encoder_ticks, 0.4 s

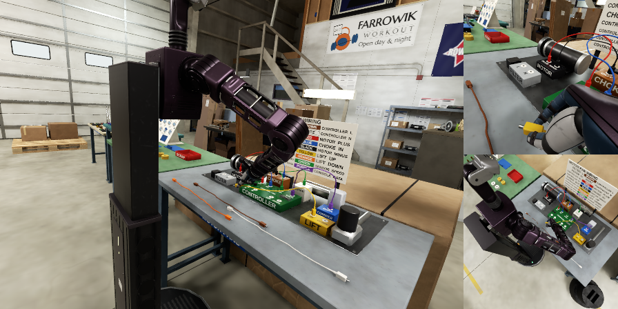R joints 40 57 -92 106 78 -13 10, 328 -84 90, -32 45 -84, 81 58 0, 2, tips 13 29 104, 13 50 106, 5 37 55, -8 33 50, -17 33 45. Torso joints 882. Base. Camera -326 -779 463, 63 74 -24, 77 -63 8
2502,2695,1003,3256,2935,1903,2166,2,13,29,104,13,50,106,5,37,55,-8,33,50,-17,33,45,882,0,0,2048

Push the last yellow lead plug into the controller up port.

2526,2812,1092,3399,2658,1744,2323,0,15,43,99,15,36,101,5,38,53,-8,34,48,-17,34,44,882,0,0,2048
